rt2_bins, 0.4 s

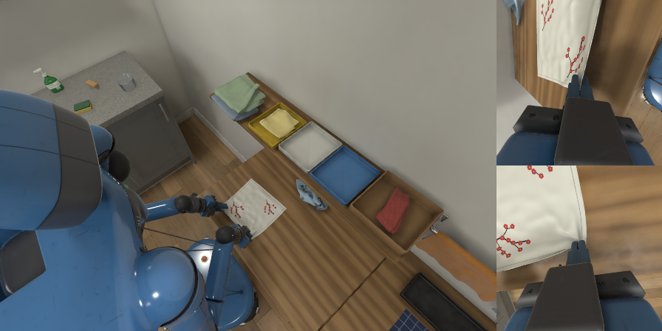R 333 -77 26, 39 0 -92, 1 -100 0, 2. L 332 111 28, 65 -26 -71, -74 -1 -67, 6. Base. Camera 205 -392 1138, 28 47 -84, 78 -62 -9

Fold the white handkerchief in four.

0 128 128 128 128 128 128 255 128 128 128 128 128 128 249 128 128 128
